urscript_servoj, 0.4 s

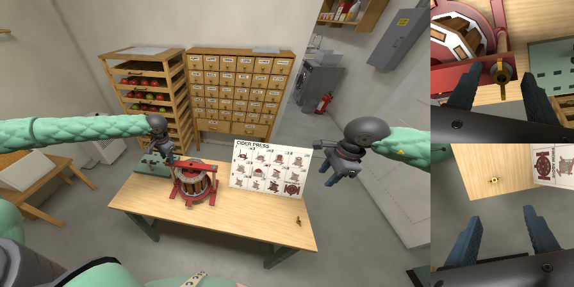R joints 79 75 -81 137 -94 91 -29, 523 -337 353, 0 0 -100, 100 0 0, 50. L joints 84 70 -97 128 80 -81 35, 581 334 261, 0 0 -100, 41 91 0, 48. Torso joints 836. Camera 143 14 802, 73 13 -67, 17 -99 0
servoj([1.3729, 1.3153, -1.4081, 2.3852, -1.6321, 1.5816, -0.5086]) # right
rq_move(139) # right
servoj([1.4574, 1.2206, -1.6941, 2.2339, 1.3921, -1.4074, 0.6087]) # left
rq_move(144) # left
set_torso([0.836])

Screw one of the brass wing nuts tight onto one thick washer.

servoj([1.4575, 1.2188, -1.6936, 2.2321, 1.3938, -1.4085, 0.6082]) # left
rq_move(255) # left
